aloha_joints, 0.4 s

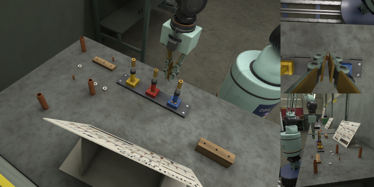R joints 95 21 135 -1 24 136, -16 -509 103, 0 0 -100, 78 63 -1, 7. Torso joints 50. Base. Camera 545 -819 699, -62 20 -76, 23 97 6
[1.657, 0.364, 2.348, -0.011, 0.427, 2.381, 0.04, 0.050, 0.000, 0.000, 0.000]

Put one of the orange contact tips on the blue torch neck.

[1.567, 0.240, 2.281, 0.001, 0.623, 2.460, 0.00, 0.050, 0.000, 0.000, 0.000]
